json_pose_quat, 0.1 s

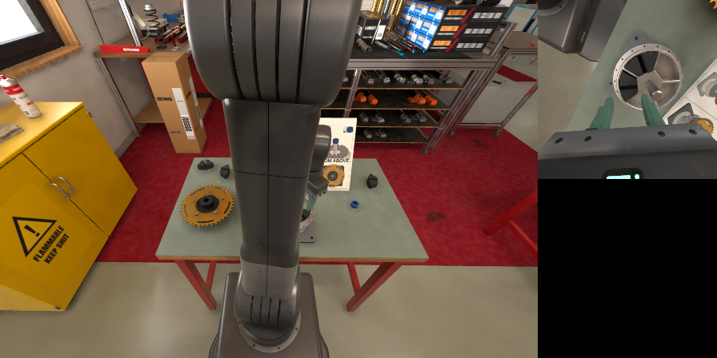R 334 -108 174, 0 0 -100, 82 58 0, 45. Base. Head 0 45. Camera -89 0 693, 71 0 -71, 0 -100 0
{"arm": {"position": [0.334, -0.108, 0.174], "rotation": [0.002, 0.459, 0.889, 0.000], "gripper": 0.045}, "base": [0.000, 0.000, 0.000], "head": [0.002, 0.786]}

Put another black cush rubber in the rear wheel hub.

{"arm": {"position": [0.334, -0.108, 0.186], "rotation": [0.001, 0.459, 0.889, 0.000]}}
